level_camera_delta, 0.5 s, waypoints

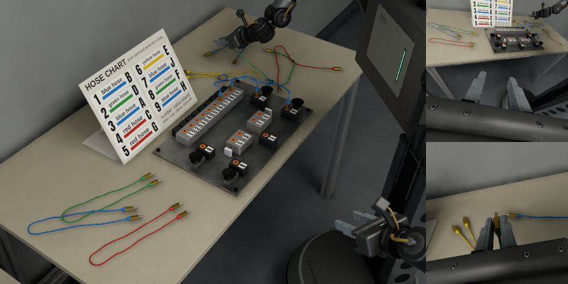R 44 1117 1843, -74 51 45, 52 0 85, 13. L 310 903 751, -44 50 75, 86 0 50, 40. Base. Camera 1232, 1 67 74, 100 -1 0

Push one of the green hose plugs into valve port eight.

R502442457482506474487 L500500500 B500500500
